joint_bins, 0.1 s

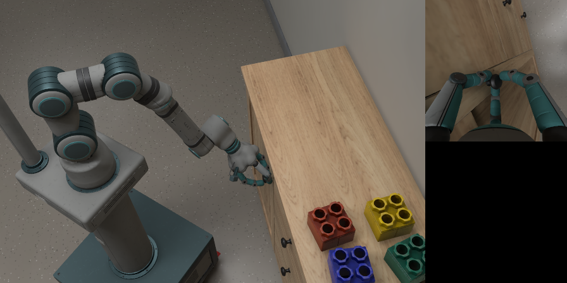R joints 38 -1 83 79 -116 23 -6, 405 -394 658, 15 -57 -81, 22 82 -53, 20, tips 0 -21 178, 16 10 178, -18 8 177. Camera -405 -928 2152, 45 42 -79, 57 -81 -11

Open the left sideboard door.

127 125 130 130 127 129 131 7 128 128 128 128 128 128 128 128 128
